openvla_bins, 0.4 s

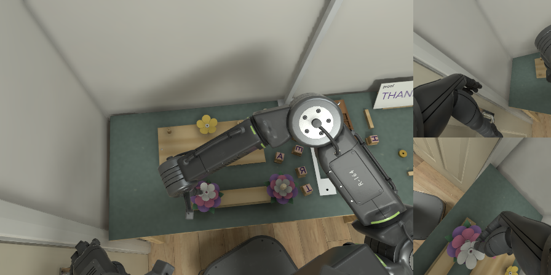R -25 149 835, 63 21 75, -78 18 61, 0, tips 13 34 104, 14 43 106, 5 37 57, -8 35 51, -18 34 46. L -169 223 548, 0 37 93, 77 59 -24, 81, tips 13 10 103, 18 -89 104, 3 -90 105, -11 -90 102, -24 -88 86. Base. Camera 979, 0 -37 -93

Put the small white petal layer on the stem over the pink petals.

128 131 133 128 127 129 0 128 128 128 128 128 128 128 128 128 128 128 128 128 128 128 128 128 128 128 128 128 255 128 128 128 128 128 128 128 128 128 128 128 128 128 128 128 128 128 128
